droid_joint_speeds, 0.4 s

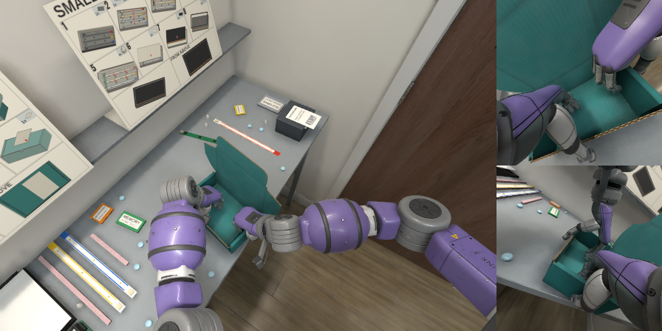R joints 91 13 -86 88 35 -66 61, 543 86 876, 3 1 -100, 93 37 3, 19, tips 15 32 123, 21 65 125, 4 66 125, -13 66 121. L joints 91 20 -56 44 71 -74 -44, 637 171 880, -13 24 -96, -50 82 27, 80, tips 15 1 125, 21 -94 125, 4 -95 125, -12 -95 121. Torso joints 448. Base. Camera 305 187 1620, 51 -23 -83, -40 -92 0

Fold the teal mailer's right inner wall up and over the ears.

[-0.19, 0.17, -0.04, 0.35, -0.77, 0.11, 0.39, 1.00, 0.003, 0.012, -0.003, -0.002, -0.006, -0.002, -0.001, -0.007, -0.003, 0.002, -0.007, -0.002, 0.00, 0.00, 0.00, -0.01, 0.00, 0.00, -0.01, 0.16, 0.000, 0.000, 0.000, 0.000, 0.000, 0.000, 0.000, 0.002, 0.003, 0.000, 0.000, 0.000, 0.000, 0.000, 0.000, 0.000]
